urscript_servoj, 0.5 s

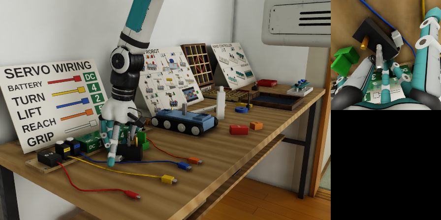R joints -26 65 92 8 13 -18, 579 266 19, 15 11 -98, 79 59 19, 3, tips 0 -9 148, 109 -35 133, 6 7 150, -7 8 148, -113 -37 129. Torso joints 799. Base. Camera -129 661 342, 75 -61 -26, -64 -77 0
servoj([-0.4583, 1.1268, 1.6006, 0.1426, 0.2279, -0.3207])
rq_move(250)
set_thumb([0.000, -0.009, 0.148])
set_index([0.109, -0.035, 0.133])
set_middle([0.006, 0.007, 0.150])
set_ring([-0.007, 0.008, 0.148])
set_little([-0.113, -0.037, 0.129])
set_torso([0.799])
set_base([0.000, 0.000, 0.0000])

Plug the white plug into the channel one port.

rq_move(255)
set_thumb([0.000, 0.002, 0.144])
set_index([0.112, -0.036, 0.130])
set_middle([-0.002, -0.002, 0.146])
set_ring([0.001, -0.002, 0.146])
set_little([-0.110, -0.036, 0.131])
set_base([0.000, 0.000, -0.0001])
